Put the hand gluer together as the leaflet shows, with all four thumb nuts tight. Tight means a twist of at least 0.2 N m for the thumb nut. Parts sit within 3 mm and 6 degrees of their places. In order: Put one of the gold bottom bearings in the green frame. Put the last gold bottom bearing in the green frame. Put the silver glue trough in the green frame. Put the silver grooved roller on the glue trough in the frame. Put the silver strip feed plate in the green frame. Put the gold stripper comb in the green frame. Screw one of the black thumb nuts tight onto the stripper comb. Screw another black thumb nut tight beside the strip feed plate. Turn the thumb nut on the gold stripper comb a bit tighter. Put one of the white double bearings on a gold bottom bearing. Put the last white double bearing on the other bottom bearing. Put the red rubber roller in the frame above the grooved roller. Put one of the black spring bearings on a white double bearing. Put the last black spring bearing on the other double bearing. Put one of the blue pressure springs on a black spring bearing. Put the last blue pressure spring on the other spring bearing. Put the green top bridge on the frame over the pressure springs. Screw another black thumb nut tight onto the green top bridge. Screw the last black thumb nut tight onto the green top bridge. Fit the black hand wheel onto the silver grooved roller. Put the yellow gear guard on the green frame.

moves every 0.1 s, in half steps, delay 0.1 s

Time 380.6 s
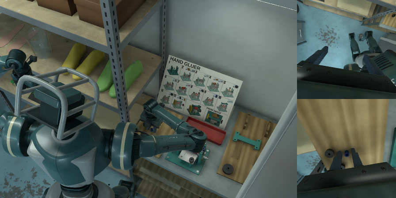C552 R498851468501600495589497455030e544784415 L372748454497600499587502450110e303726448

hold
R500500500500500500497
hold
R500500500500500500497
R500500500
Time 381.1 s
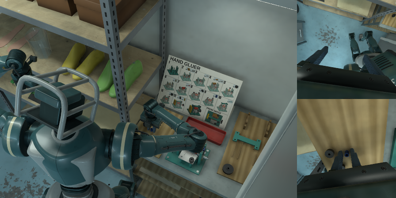C552 R498851468501600496589497455021e544784414 L372748454497600499587502450110e303726448

R500500500500500500497
hold
R500500500500500500497
hold
R500500500500500500497
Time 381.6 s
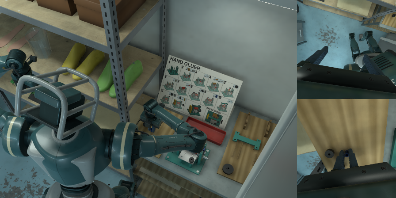C552 R498851468501600496589497455015e544784414 L372748454497600499587502450110e303726448

hold
R500500500500500500497
hold
hold
hold
R500482500
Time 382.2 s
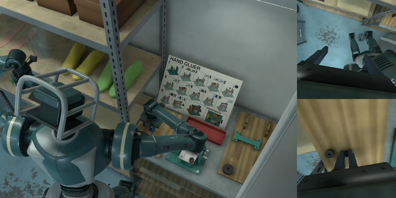C552 R498851468501600496589497455013e544784414 L372748454497600499587502450110e303726448

R500462500
R500442500
R502430496
R517428485
R531434475
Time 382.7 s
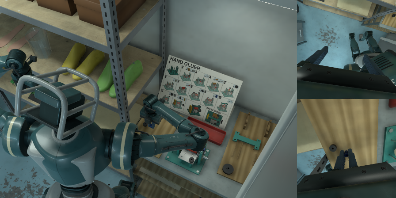C552 R498837467501600496589497455013e547778413 L372748454497600499587502450110e303726448

R536434471
R536432474
R539436472497500500500
R542442469
R550452463
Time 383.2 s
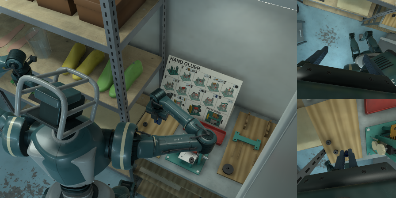C552 R509819460501600495589497455013e553766401 L372748454497600499587502450110e303726448

R554460458
R556470454
R557480449
R554492445e491446417
R552502442
